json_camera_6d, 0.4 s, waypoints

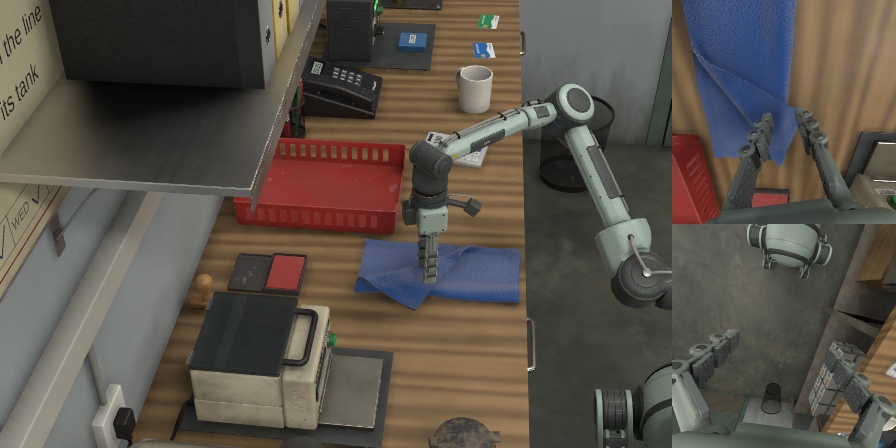R 791 -249 1939, 2 79 61, -99 -7 12, 116. L 173 81 1813, 3 79 62, 13 61 -78, 34. Camera 1256, -3 -79 -61
{"right": {"position": [0.791, -0.249, 1.939], "rotation": [-0.139, 0.610, -0.780, -0.990, -0.066, 0.125], "gripper": 0.116}, "left": {"position": [0.173, 0.081, 1.813], "rotation": [0.991, -0.108, 0.085, 0.133, 0.607, -0.783], "gripper": 0.034}}

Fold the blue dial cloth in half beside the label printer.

{"right": {"position": [0.791, -0.249, 1.939], "rotation": [-0.139, 0.611, -0.780, -0.990, -0.065, 0.126], "gripper": 0.116}, "left": {"position": [0.148, 0.108, 1.792], "rotation": [0.974, -0.157, 0.162, 0.224, 0.593, -0.773], "gripper": 0.034}}
